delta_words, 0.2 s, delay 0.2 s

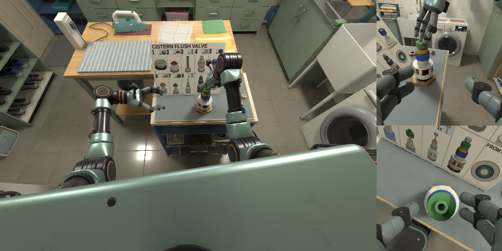R 97 588 503, -21 92 33, 84 0 54, 53, tips 0 -36 145, 12 35 146, -12 34 146. L -128 562 405, 94 29 15, 15 0 -99, 67, tips 0 43 146, 12 -41 147, -12 -41 147. Base. Camera 1659, 0 90 43, 100 0 0

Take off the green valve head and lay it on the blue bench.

R down 20 tipaway 0 close 15t500506500i500495500m500495500 L right 0 close 1t500500500i500500500m500500500
